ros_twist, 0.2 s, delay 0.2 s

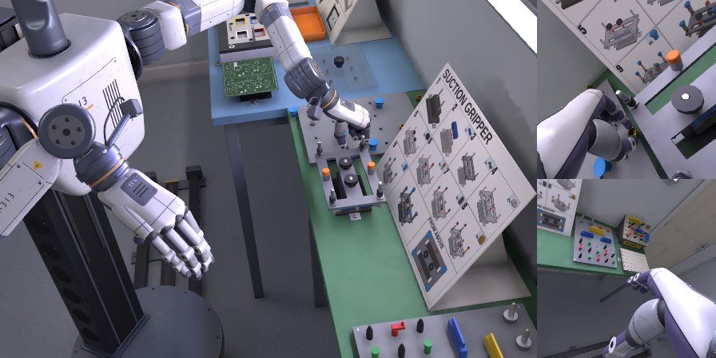R 478 -262 1128, 0 0 -100, 100 0 0, 96, tips 15 -12 123, 21 106 124, 4 106 125, -13 107 122, -28 104 102. L 513 370 856, 0 0 -100, -91 -42 0, 4, tips 15 -32 124, 16 -58 125, 7 -44 74, -10 -40 66, -21 -39 59. Base. Camera 934 -709 1754, -40 65 -64, 89 45 -10

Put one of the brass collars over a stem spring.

right_twist: {linear: {x: 0.000, y: 0.000, z: 0.000}, angular: {x: 0.00, y: 0.00, z: 0.00}}
right_gripper: {position: 0.096}
right_thumb: {thumb_x: 0.000, thumb_y: 0.000, thumb_z: 0.000}
right_index: {index_x: 0.000, index_y: 0.000, index_z: 0.000}
right_middle: {middle_x: 0.000, middle_y: 0.000, middle_z: 0.000}
right_ring: {ring_x: 0.000, ring_y: 0.000, ring_z: 0.000}
right_little: {little_x: 0.000, little_y: 0.000, little_z: 0.000}
left_twist: {linear: {x: 0.000, y: 0.000, z: 0.000}, angular: {x: 0.00, y: 0.00, z: 0.00}}
left_gripper: {position: 0.004}
left_thumb: {thumb_x: -0.004, thumb_y: 0.007, thumb_z: 0.003}
left_index: {index_x: 0.001, index_y: -0.009, index_z: -0.001}
left_middle: {middle_x: 0.000, middle_y: 0.000, middle_z: 0.000}
left_ring: {ring_x: 0.000, ring_y: 0.000, ring_z: 0.000}
left_little: {little_x: 0.000, little_y: 0.000, little_z: 0.000}
cmd_vel: {linear: {x: 0.000, y: 0.000}, angular: {z: 0.00}}
